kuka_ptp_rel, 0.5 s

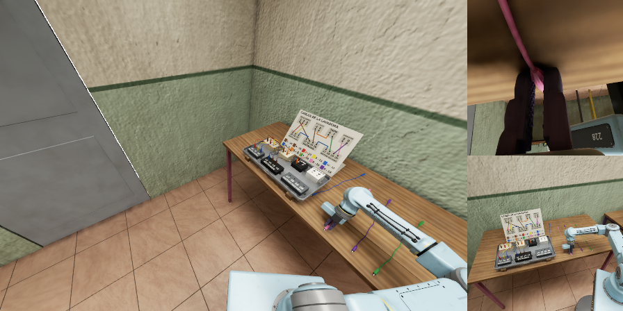R joints 86 94 83 110 141 -108 112, 395 -240 15, -22 32 -92, -82 -58 0, 9. Torso joints 586. Base. Camera 25 190 743, 76 5 -65, 6 -100 0

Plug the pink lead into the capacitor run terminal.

PTP_REL {A1 -0.05, A2 -2.68, A3 1.47, A4 0.11, A5 3.37, A6 -0.72, A7 0.37}
GRIP(0.0)
SET_torso({t1 -6.8})
